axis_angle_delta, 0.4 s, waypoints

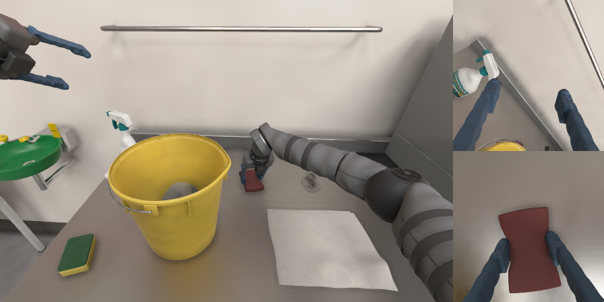R 750 -55 21, 37 9 -93, 25 -97 0, 49. L 603 399 461, 91 -8 -41, 26 -67 70, 80. Head 3 33. Camera 109 5 567, 83 5 -55, 6 -100 0

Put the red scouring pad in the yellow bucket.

right position: -0.5 -0.1 2.0; gripper: 4.8
left position: 0.0 0.0 0.0
